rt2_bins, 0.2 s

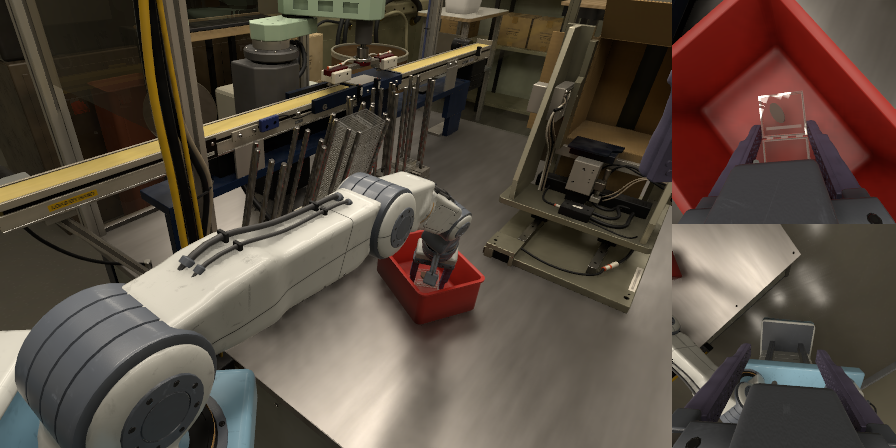R 567 70 603, 0 0 -100, 0 -100 0, 80. L 704 707 27, 7 37 -93, 95 -31 -5, 54. Camera 411 -40 672, 9 84 -54, 100 -9 3

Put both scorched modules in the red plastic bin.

0 128 128 128 128 128 128 0 128 128 127 128 128 128 98
